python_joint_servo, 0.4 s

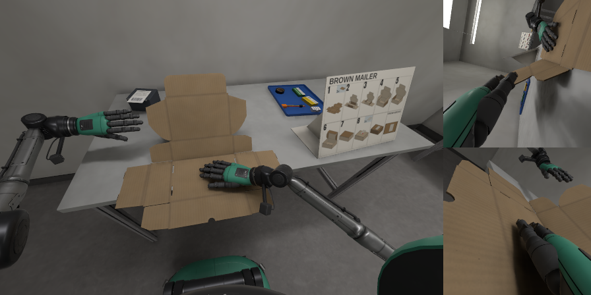R joints 7 42 -27 119 64 -45 -37, 399 -67 757, 15 27 -95, 42 85 31, 30, tips 56 104 74, 27 143 97, 4 154 101, -18 144 98, -40 123 85. L joints 51 33 -8 50 105 -93 -126, 609 282 881, 52 -55 -65, 32 84 -45, 29, tips 55 -104 74, 26 -143 97, 4 -154 102, -18 -145 97, -40 -122 87. Torso joints 224. Base. Head -8 40. Camera 145 -11 1271, 66 -10 -75, -13 -99 2
right.servo_j([0.115, 0.729, -0.474, 2.073, 1.114, -0.785, -0.641])
right.gripper.move(0.030)
right.move_thumb(0.056, 0.104, 0.074)
right.move_index(0.027, 0.143, 0.097)
right.move_middle(0.004, 0.154, 0.101)
right.move_ring(-0.018, 0.144, 0.098)
right.move_little(-0.040, 0.123, 0.085)
left.servo_j([0.885, 0.573, -0.140, 0.866, 1.832, -1.617, -2.199])
left.gripper.move(0.029)
left.move_thumb(0.055, -0.104, 0.074)
left.move_index(0.026, -0.143, 0.097)
left.move_middle(0.004, -0.154, 0.102)
left.move_ring(-0.018, -0.145, 0.097)
left.move_little(-0.040, -0.122, 0.087)
torso.move(0.224)
base.move(0.000, 0.000, 0.000)
head.move(-0.133, 0.700)

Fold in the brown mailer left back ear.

right.servo_j([0.166, 0.719, -0.513, 2.032, 1.083, -0.866, -0.618])
right.gripper.move(0.015)
right.move_index(0.027, 0.133, 0.106)
right.move_middle(0.001, 0.133, 0.119)
right.move_ring(-0.017, 0.138, 0.105)
right.move_little(-0.040, 0.122, 0.085)
left.servo_j([0.881, 0.578, -0.146, 0.882, 1.822, -1.605, -2.155])
left.move_index(0.026, -0.144, 0.097)
left.move_middle(0.004, -0.155, 0.100)
left.move_ring(-0.018, -0.144, 0.098)
left.move_little(-0.040, -0.123, 0.085)
